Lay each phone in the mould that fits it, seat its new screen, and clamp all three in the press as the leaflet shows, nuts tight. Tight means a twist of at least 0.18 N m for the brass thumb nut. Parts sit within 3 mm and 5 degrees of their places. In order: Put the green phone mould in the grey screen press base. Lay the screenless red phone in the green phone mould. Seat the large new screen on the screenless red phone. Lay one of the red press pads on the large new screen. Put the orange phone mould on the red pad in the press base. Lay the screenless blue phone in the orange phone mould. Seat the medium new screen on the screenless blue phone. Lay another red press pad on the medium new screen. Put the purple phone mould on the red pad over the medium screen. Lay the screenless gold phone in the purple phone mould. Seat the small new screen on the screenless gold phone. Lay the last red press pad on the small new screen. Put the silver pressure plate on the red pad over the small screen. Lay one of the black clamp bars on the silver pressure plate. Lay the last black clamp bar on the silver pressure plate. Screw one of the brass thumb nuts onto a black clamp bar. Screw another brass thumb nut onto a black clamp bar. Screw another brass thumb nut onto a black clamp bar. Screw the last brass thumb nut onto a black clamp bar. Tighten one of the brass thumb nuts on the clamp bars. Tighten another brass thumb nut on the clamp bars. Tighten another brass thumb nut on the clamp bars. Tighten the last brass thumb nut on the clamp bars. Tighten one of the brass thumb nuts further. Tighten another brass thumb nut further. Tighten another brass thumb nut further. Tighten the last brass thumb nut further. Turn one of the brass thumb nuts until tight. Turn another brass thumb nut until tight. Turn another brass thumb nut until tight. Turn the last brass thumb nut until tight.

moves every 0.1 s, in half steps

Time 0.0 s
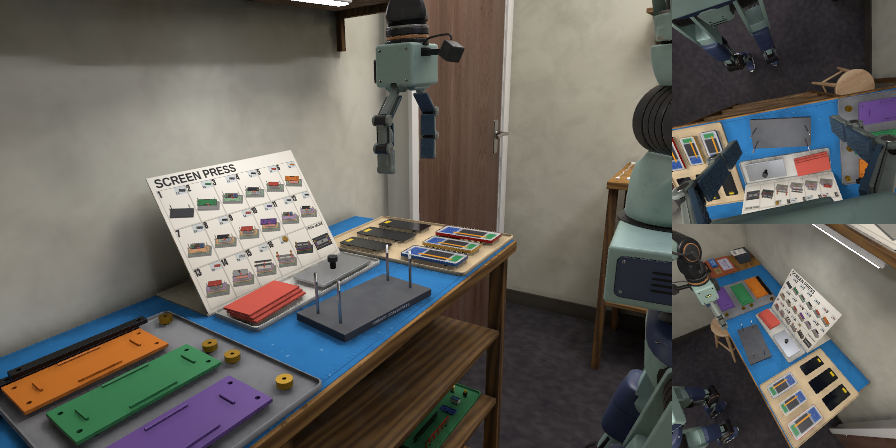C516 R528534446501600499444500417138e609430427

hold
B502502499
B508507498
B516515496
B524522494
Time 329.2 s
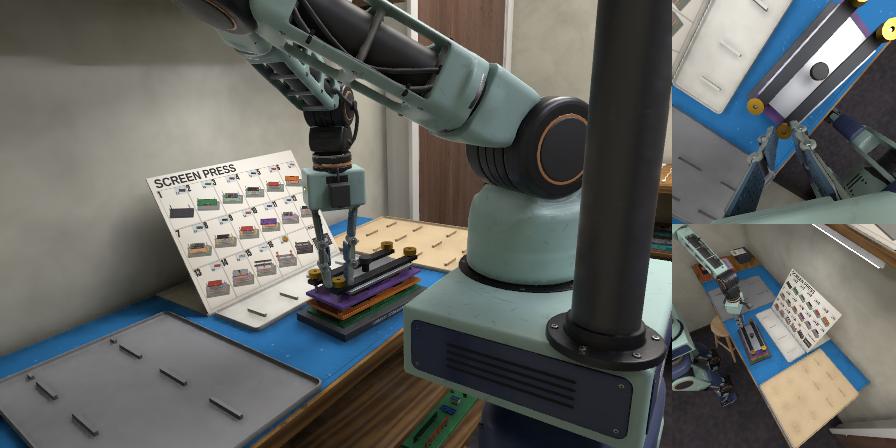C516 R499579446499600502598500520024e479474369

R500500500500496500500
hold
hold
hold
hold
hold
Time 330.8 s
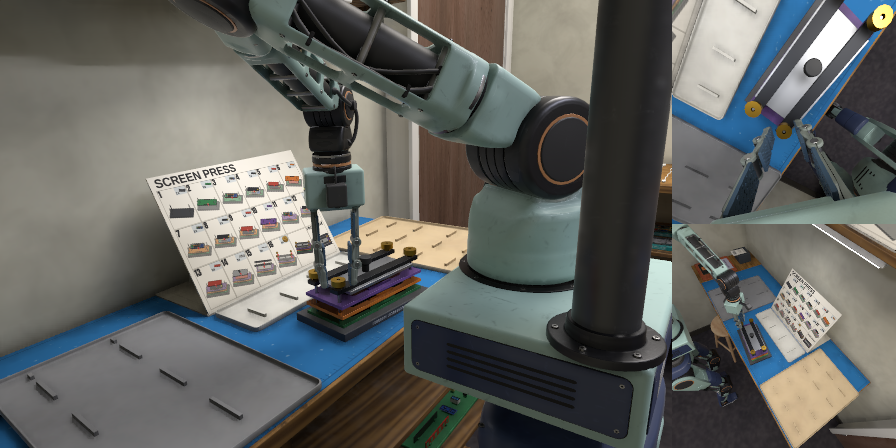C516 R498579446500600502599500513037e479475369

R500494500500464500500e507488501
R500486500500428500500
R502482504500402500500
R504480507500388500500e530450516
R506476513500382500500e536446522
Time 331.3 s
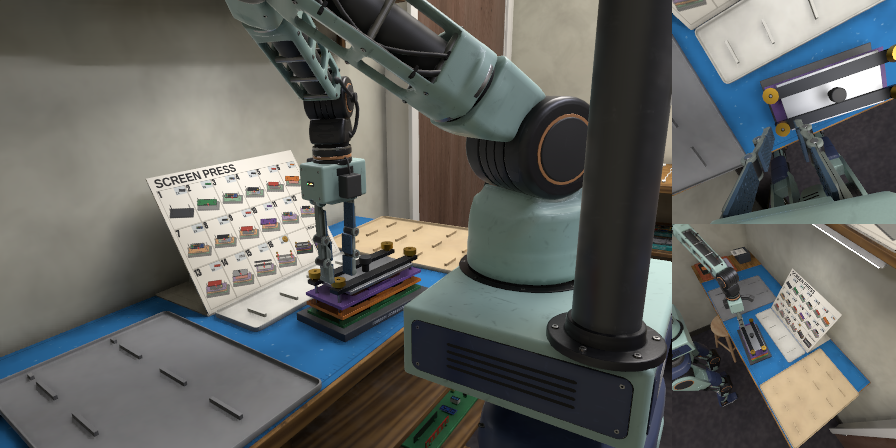C516 R500576446499600501576500565037e484466371

R511474517500382500500e542444530
R516478528500384500500e546444542
R521484537500382500500e546448555
R524492544500380500500e544454565
R527498549500382500500e543460572
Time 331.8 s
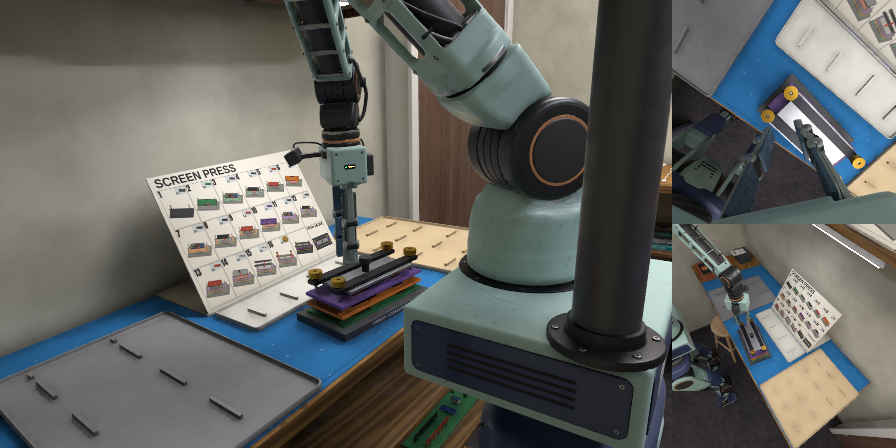C516 R505571457498600499465501594037e496451384

R529500553500384500500e544466574
R530498555500382500500e544472570
R530498555500382500500e544476565
R529498553500382500500e544482561
R529498553501382502500e542486557
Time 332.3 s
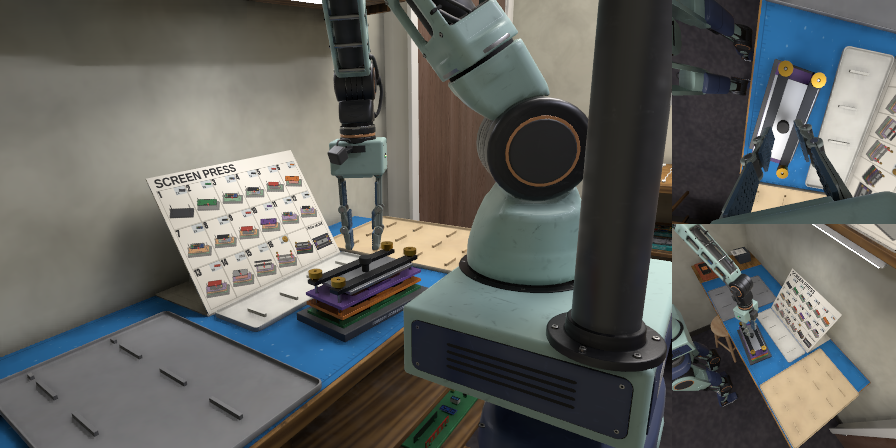C516 R512571473500600497401501511037e508445404

R530498552501382502500e540490554
R530500552502384499500e538494553
R529500553502384499500e536498549
R528500551500382500500e535500547
R525502546500382500500e533502544
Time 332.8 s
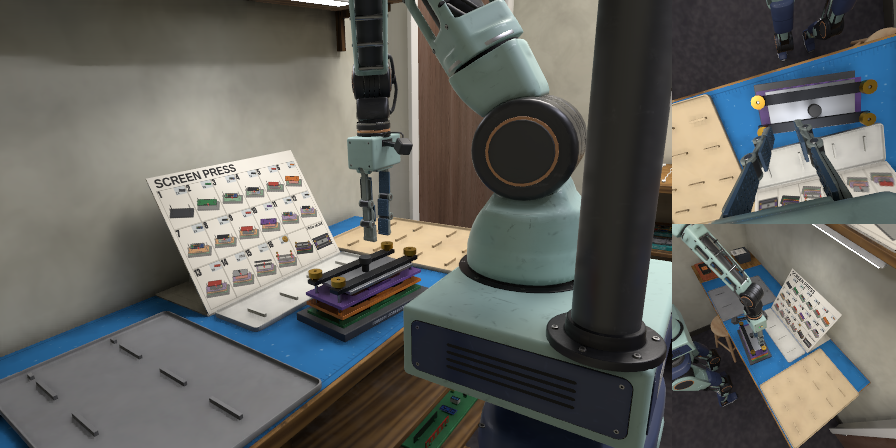C516 R518571486502600499446500416037e518443418

R521508537501382502500e533502539
R517512529501382502500
R513518522500382500500
R508520516502382499500
R504520507503382501500
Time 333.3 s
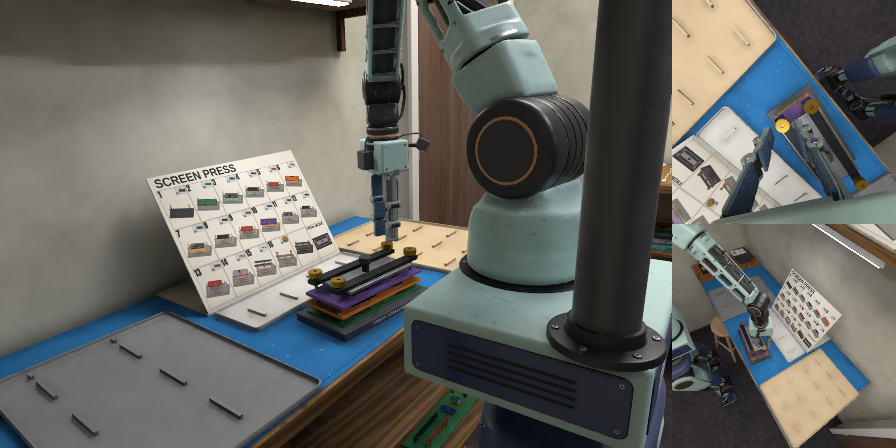C516 R522575492502600501551500414037e527445428

R504518503501384502500
R503518501500394500500e521502519
R501516502500412500463e520504517
R499510498500448500500e517502512
R500502500500482500500
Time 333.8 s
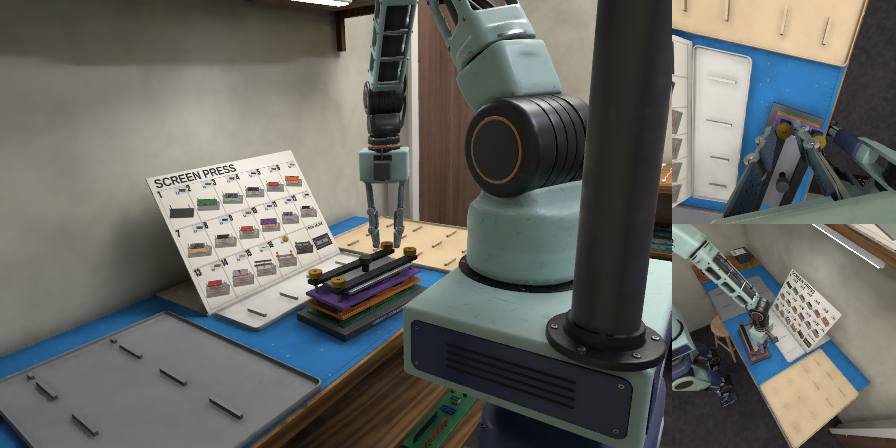C516 R523579491500600501598500479030e533445433

R500500500
hold
hold
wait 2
R500500500500546500500
R500500500500590500500
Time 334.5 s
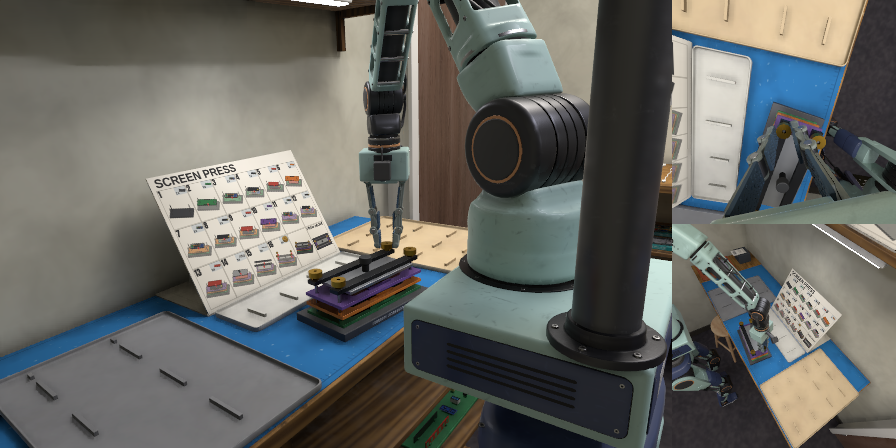C516 R523579491500600501598500479024e532445433

R500500500500606500500
R500500500502608499500
R500500500502610499500e462508488
R500500500500608500500
R500500500500608500500
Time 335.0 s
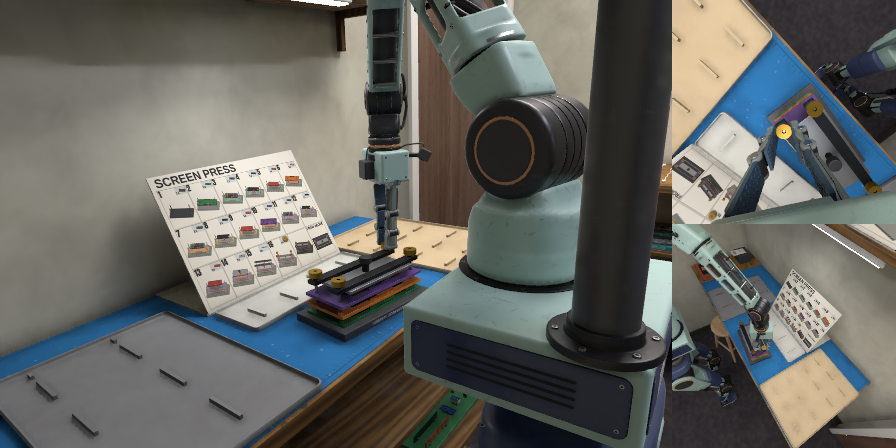C516 R522579493501600501526500403024e524447430

R500500500500608500500
R500500500500606500500e459514489
R500500500500608500500
R500500500499606498500
R500500500499608498500
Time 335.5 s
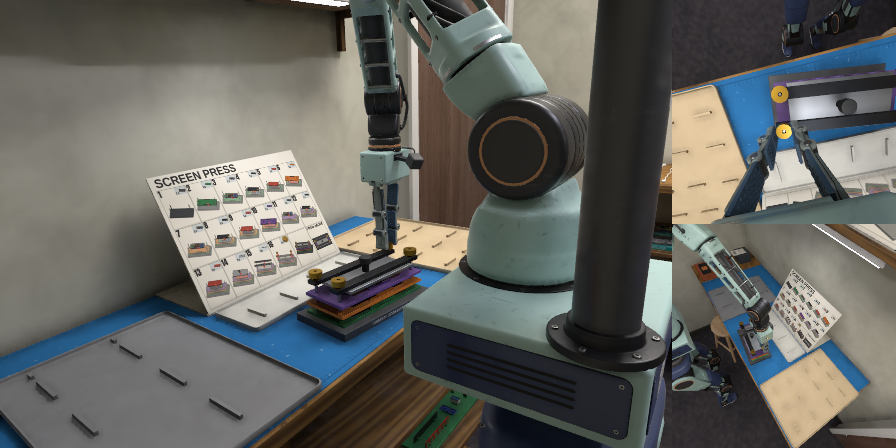C516 R523579494501600499432500426024e515450428

R500500500500608500500
R500500500500608500500e457522490
R500500500500608500500
R500500500499608498500
R501500502499608498500
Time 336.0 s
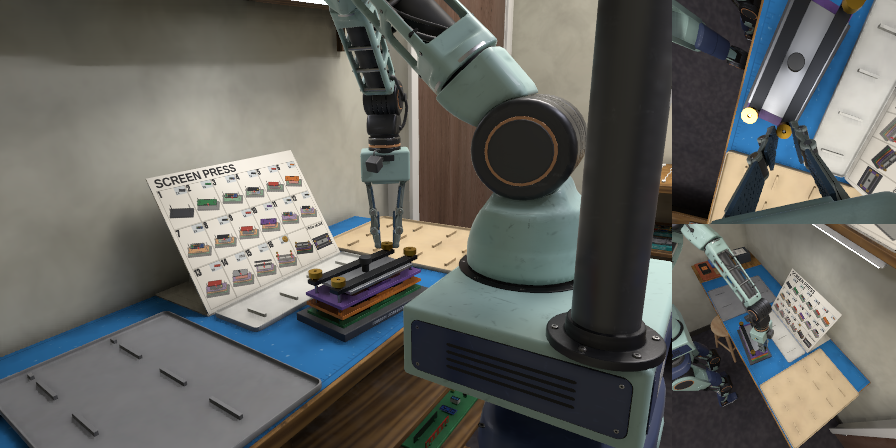C516 R525579495499600498402500518024e504456426

R500500500500608500500e457532490
R500500500502606499500
R500500500501608497500
R500500500499608498500
R500502500500610500500e464536496
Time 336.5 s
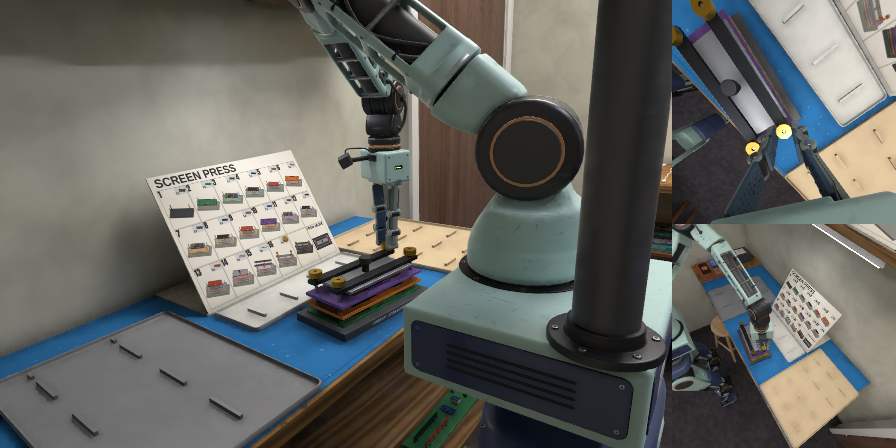C516 R526579493498600499463500593024e494464423

R500502500500608500500
R500500500500608500500
R500500500500608500500e469538496
R500502500500608500500
R500500500499608498500
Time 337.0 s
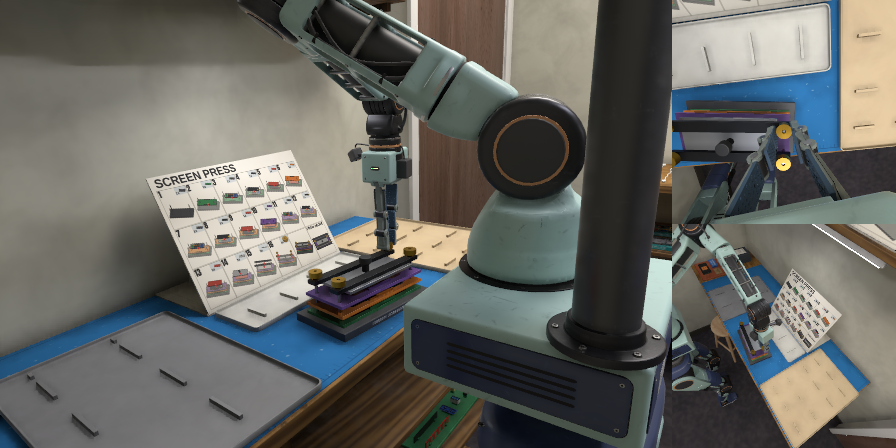C516 R525579492498600501559500581024e486473422

R500500500499608498500e476538496
R500500500500608500500
R500500500500602500500e479538497
R500500500500576500500
R500500500500548500500
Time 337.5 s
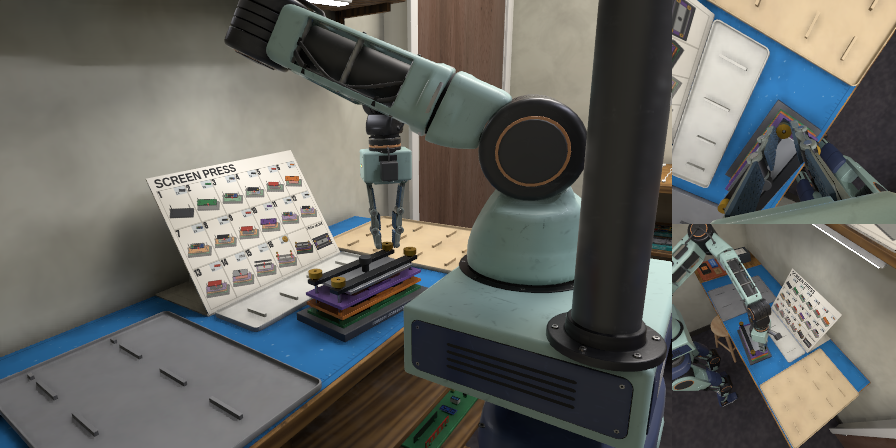C516 R524579491499600502600501503024e480482422

R500502500500536500500
R500502500500534500500
R500500500500534500500
R500500500500494500500
hold
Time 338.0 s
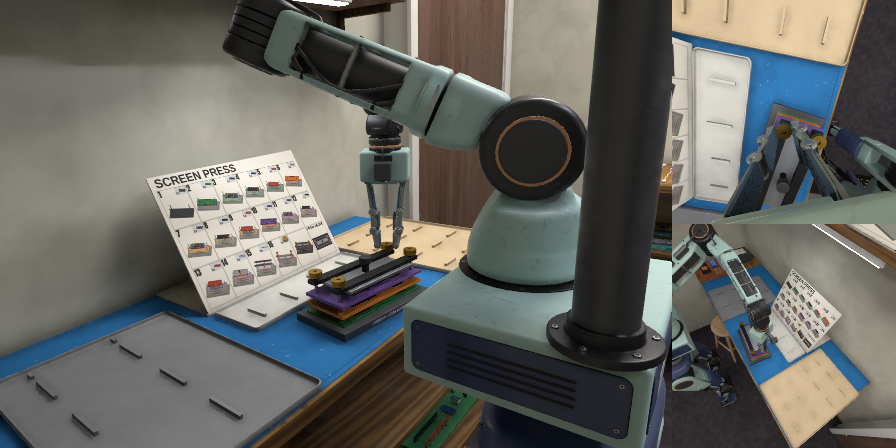C516 R523579491500600502598501482025e480483421

hold
hold
hold
R500500500500516500500
R500500500500530500500
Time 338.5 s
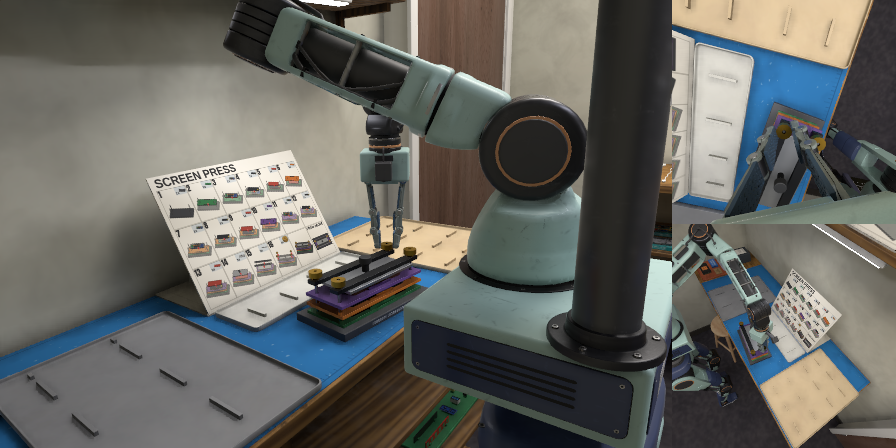C516 R523579491500600502598501479025e480483421

R500500500500524500500e493514499
R500500500500510500500
hold
hold
R500500500500502500514
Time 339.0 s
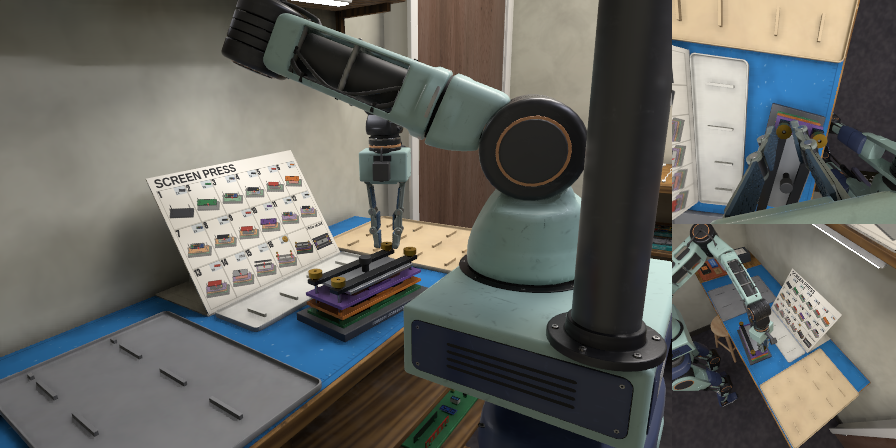C516 R523579491500600502596501472025e479485421

R500500500500502500512
hold
hold
R500498500500480500500
R500492500500444500500
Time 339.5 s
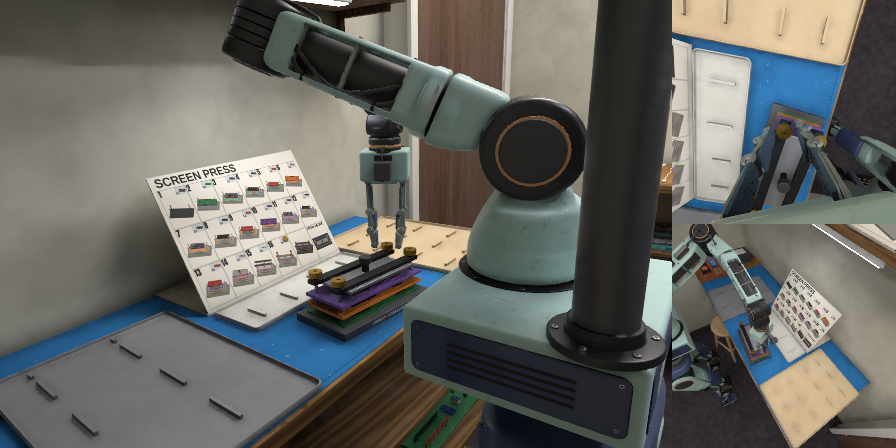C516 R523579491500600502599501483037e479484421

R500486500500414500500
R500484500500396500500e520464499
R498484496500386500500e520462495
R493482490500382500500e522454487
R487476487500380500500e525448479
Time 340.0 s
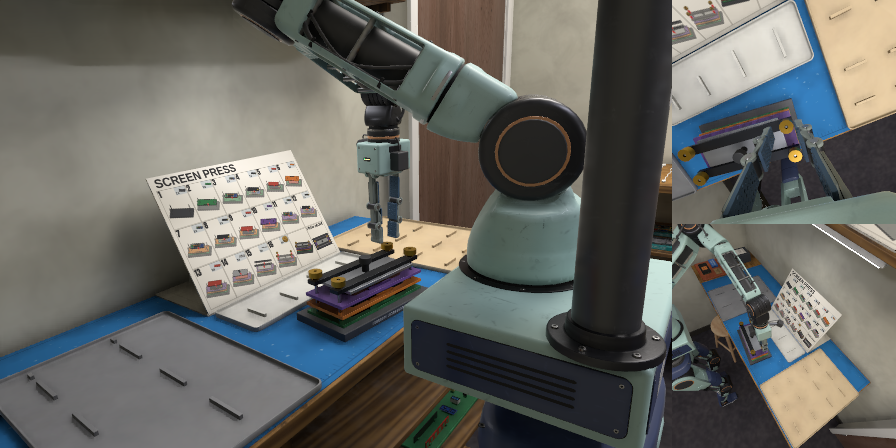C516 R524574490498600501566501575037e485473420

R484476486500384500500e527448478
R479482481500382500500e528448475
R472490471500382500500e527450469
R467496465500384500500
R463502462499384498500
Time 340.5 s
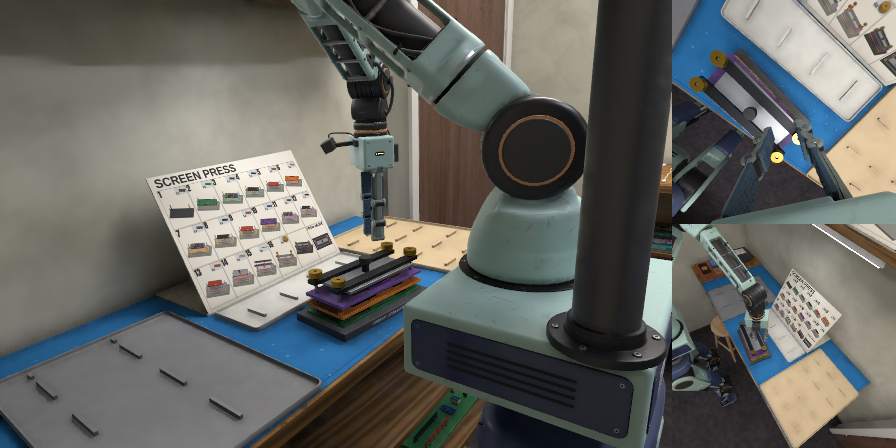C516 R518571485498600499464500593037e493459412

R461502463500382500500
R461500463500380500500e538460474
R462498465500384500500e536464478
R460498464500382500500e539464480
R461498463500382500500e542466486
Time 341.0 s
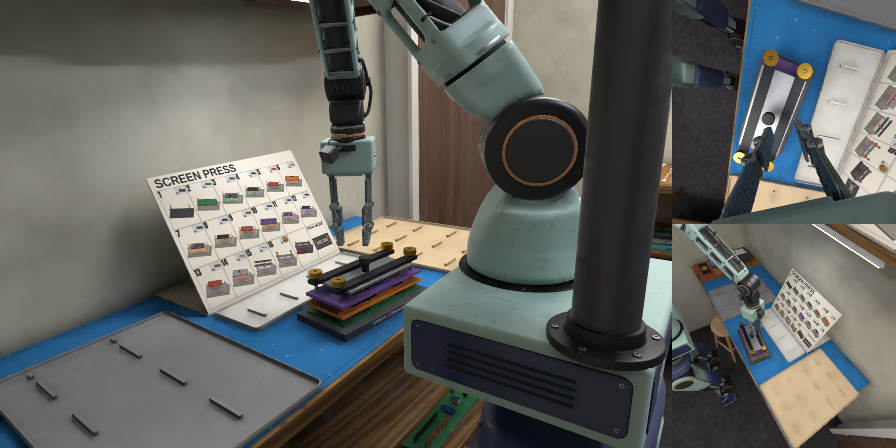C516 R506571477500600499400500508037e503448405

R463498462499384498500e539472489
R461498463499384498500e538474492
R461500463498382501500e536478495
R467500465498384501500e532482497
R470502468500384500500
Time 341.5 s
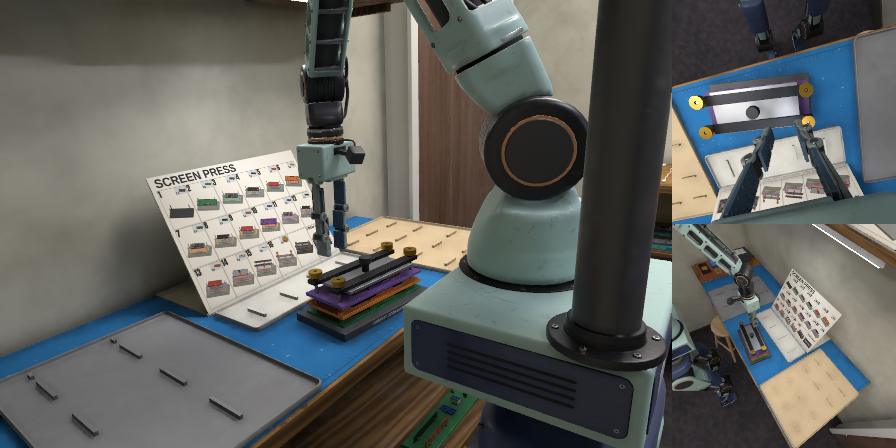C516 R494571466502600500448501415037e513441403

R470504468500384500500
R469506469498382501500
R474508475498382501500
R486514485500384500500
R491520491500382500500e505502520
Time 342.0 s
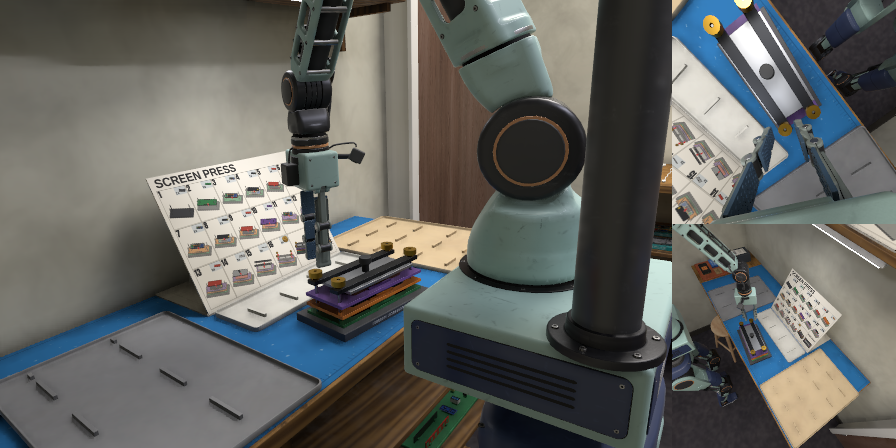C516 R488574458502600502553501415037e519439406

R492520493498382501500e502504521
R493518495498382501500
R497516499500384500500
R500514500500390500500
R500514500500400500500
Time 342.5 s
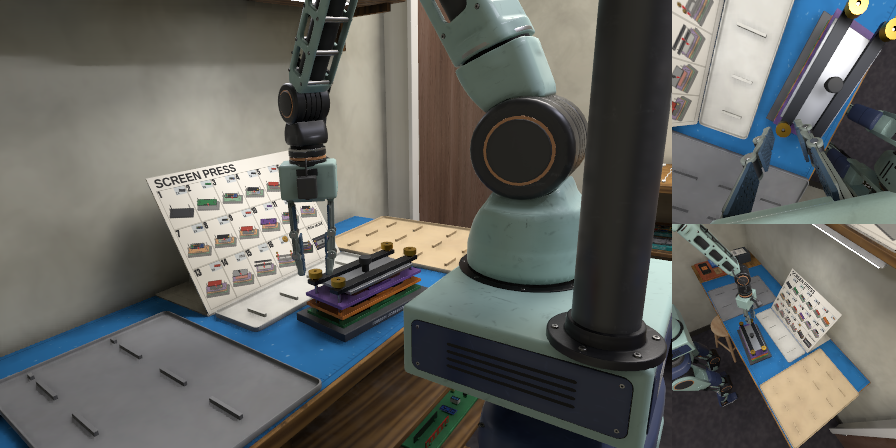C516 R488578456500600502600500505037e521440412

R500510500500430500463
R500504500500468500500
hold
hold
hold
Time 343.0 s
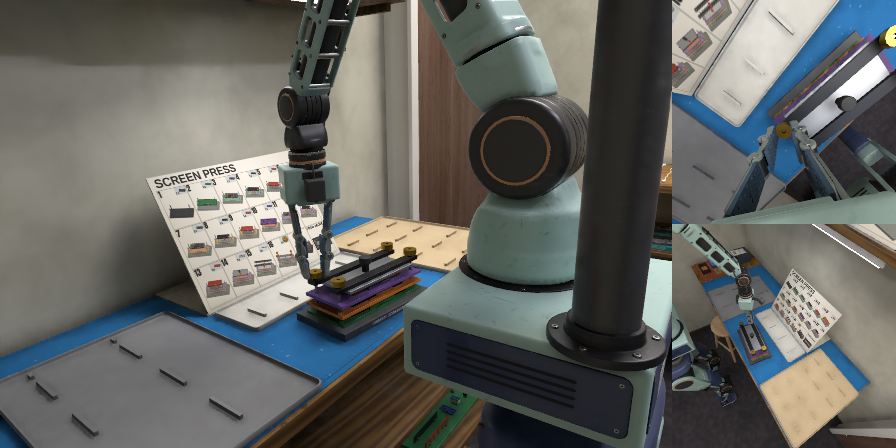C516 R488579456500600502596500528023e522440415

hold
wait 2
R500500500500544500500
R502500499500590500500e481502480
R502500499500606500500
R503500501500608500500
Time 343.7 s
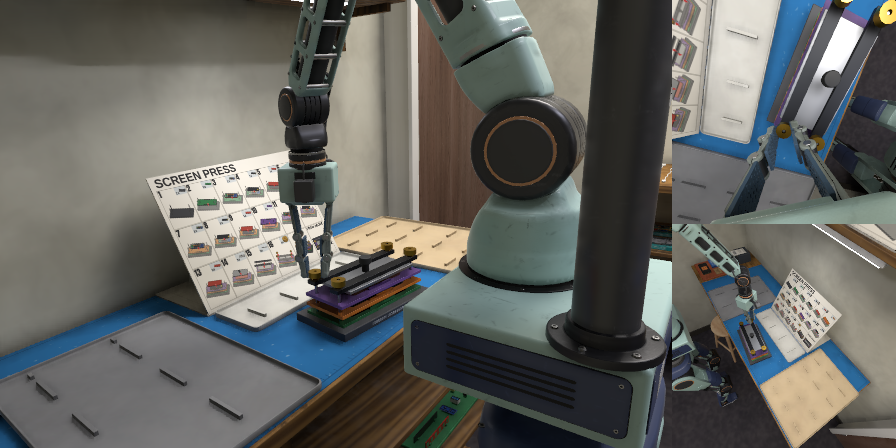C516 R488579456500600502599500486023e519441412

R503500501500606500500
R503500501500608500500
R503502501500608500500e472508476
R503502501499608498500
R503502501501608497500
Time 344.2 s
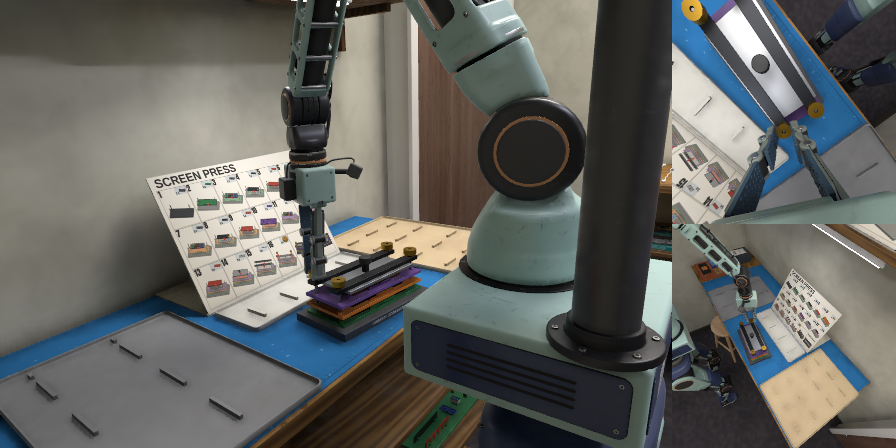C516 R486579458501600501541500409023e513442407

R502502499499606498500
R504502498499608498500
R504502498499608498500e466514472
R504502498499608498500
R504502498499608498500
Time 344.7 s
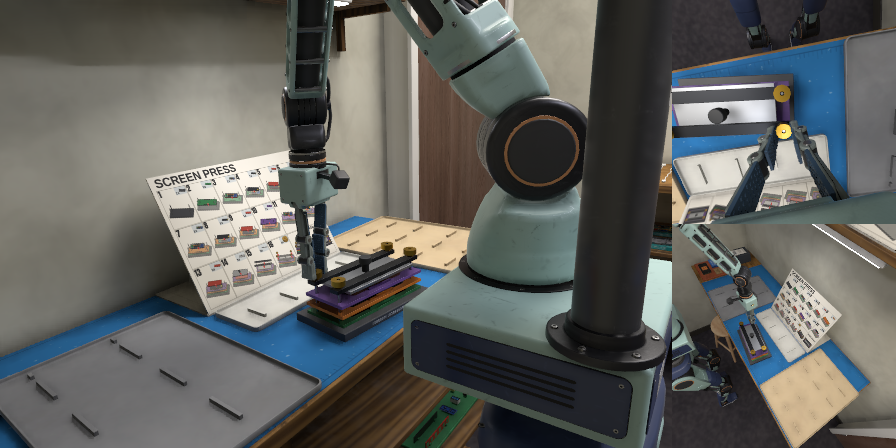C516 R487579460501600499436500423023e506445400

R504502498499606498500
R504500498499606498500e463522471
R504500498499608498500
R502500499500608500500
R502500499500608500500e461530468
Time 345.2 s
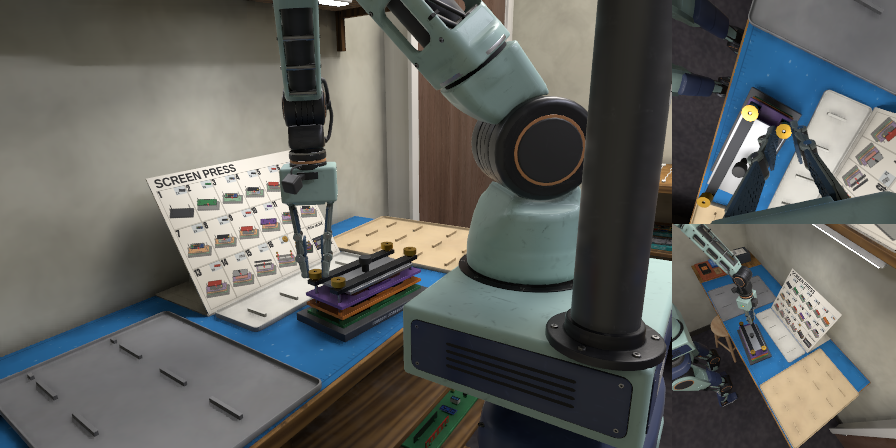C516 R488579460500600498400500502023e497450393

R501500497499608498500
R501500497499608498500
R501500497500608500500
R502500499500606500500e466538472
R500500500500606500500
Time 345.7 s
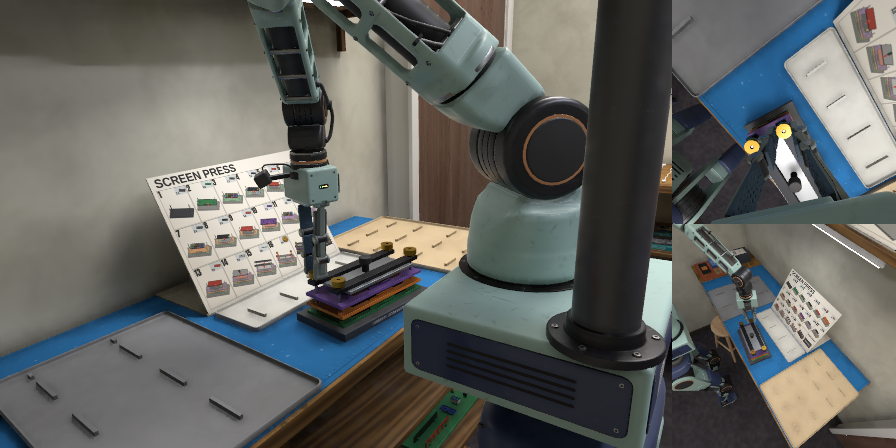C516 R490579459498600499457500590023e488459386

R500500500499606498500
R500500500499608498500e468542480
R500500500500608500500
R500502500500606500500
R500502500500608500500e474542479
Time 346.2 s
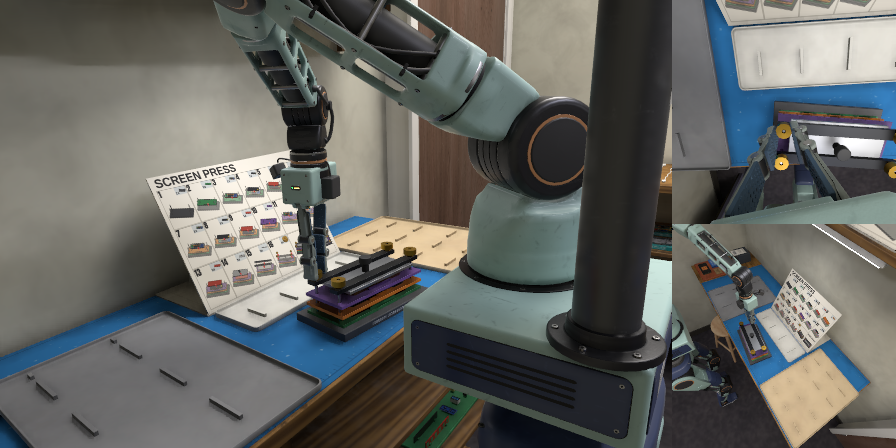C516 R490579457498600500545501589023e480469380

R500500500500602500500
R500500500499576498500
R500500500499548498500
R500500500502534499500
R500500500500498500500
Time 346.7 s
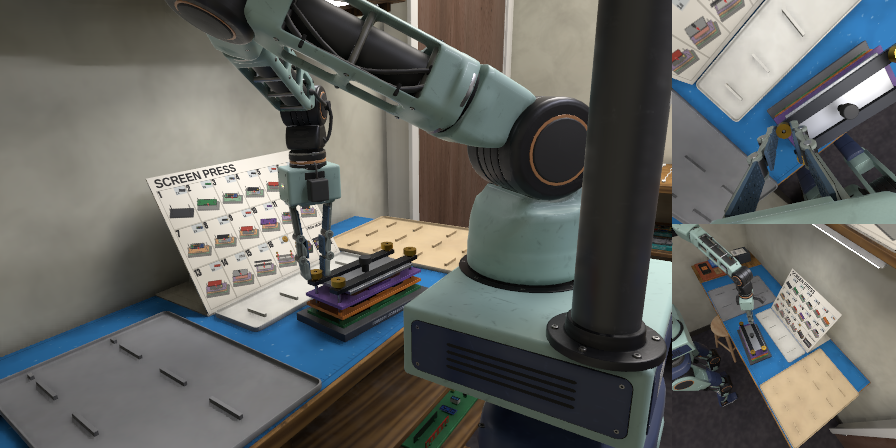C516 R489579456499600501592500539024e477476377

hold
hold
hold
hold
R500500500500510500500
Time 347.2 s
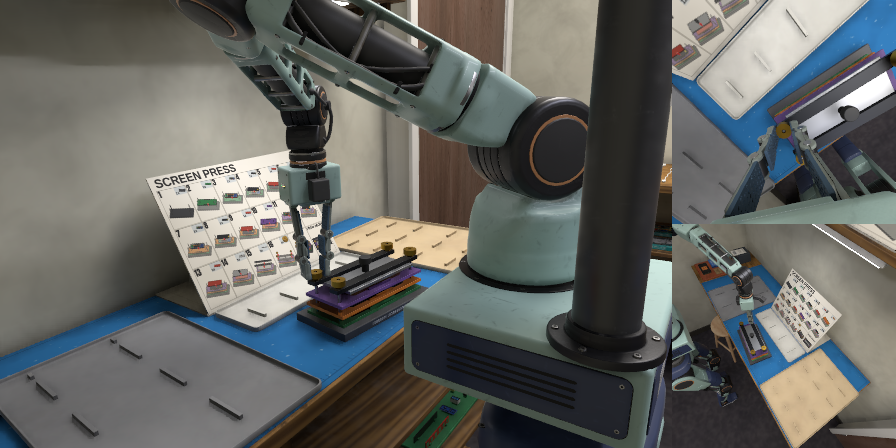C516 R489579456499600501590500543024e477475378

R500500500500520500500
hold
R500500500500508500500
hold
hold
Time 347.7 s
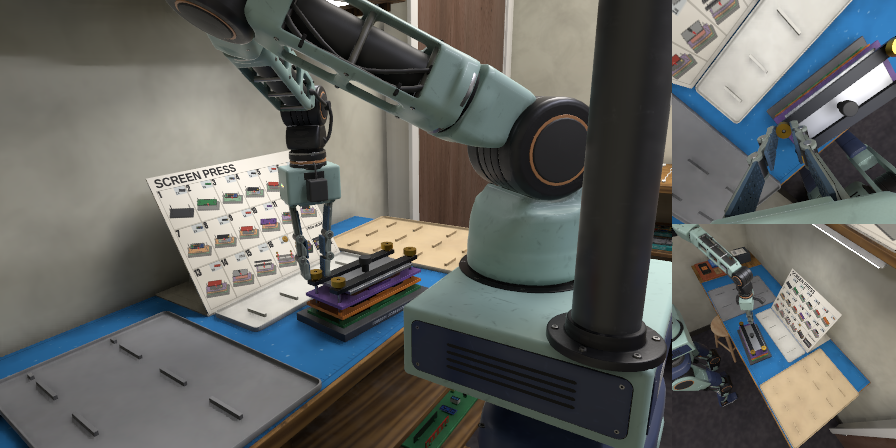C516 R489579456499600501594500535024e477475378

R500500500500502500514
R500500500500502500513
hold
hold
R500496500500482500500
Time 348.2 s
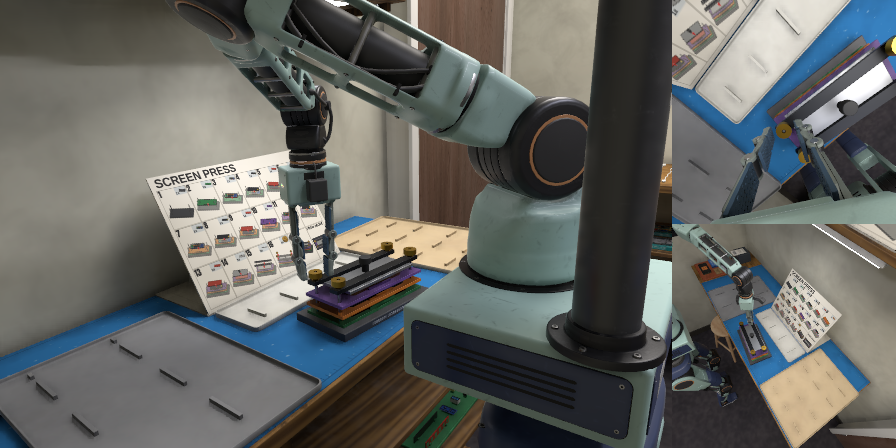C516 R489579456499600501593500536037e477475378

R500488500500448500500e510482502
R501482502500418500500e518470504
R504482503500400500500e527458509
R509480504500392500500e535450516
R517476507500388500500e538444519
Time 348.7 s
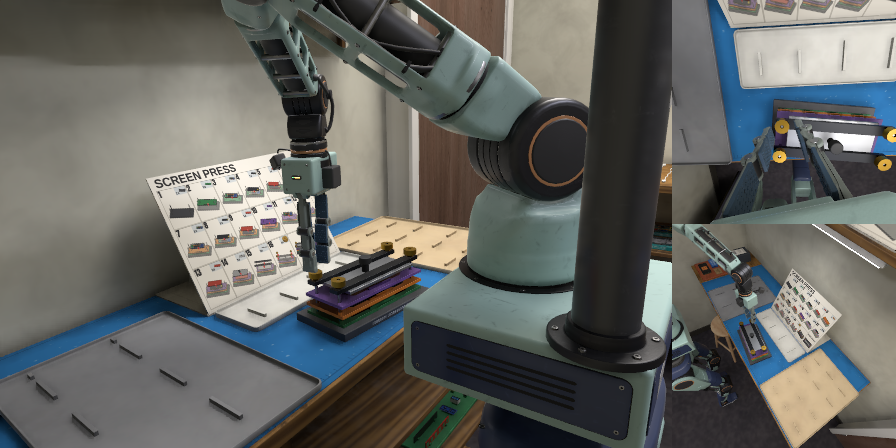C516 R491574458499600500535500594037e483466380

R525476510500388500500e542444526
R531480513500388500500e547446532
R539488521500388500500e550450542
R547494526500388500500
R550498529500388500500
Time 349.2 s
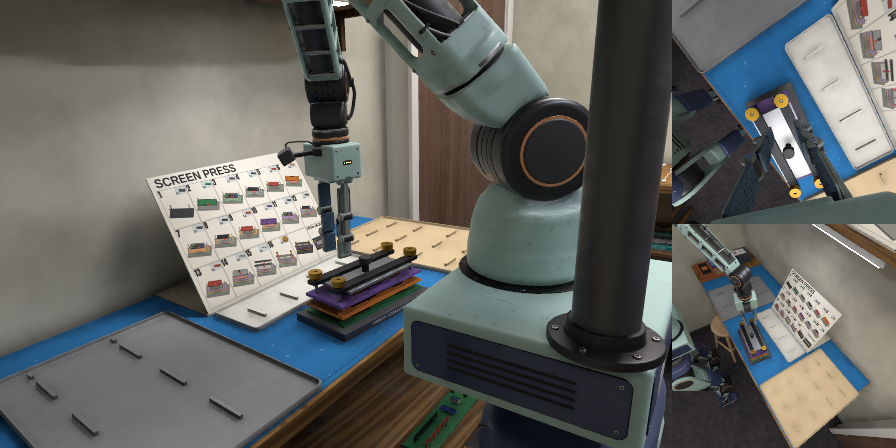C516 R501571465499600499436500577037e496452390

R553500529500386500500
R555500529502386499500e553468552
R555500529502388499500
R554500527500388500500
R557498529500388500500
